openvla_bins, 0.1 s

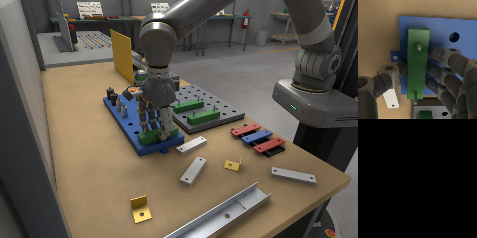R -63 33 690, -5 85 52, -51 -47 73, 32, tips 0 -29 176, 30 26 178, 0 26 178, -30 26 178. Base. Camera 1282, 3 -87 -48

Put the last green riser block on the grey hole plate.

128 128 128 128 128 128 40 128 128 128 128 126 128 128 126 128 128 126 128 128 128 128
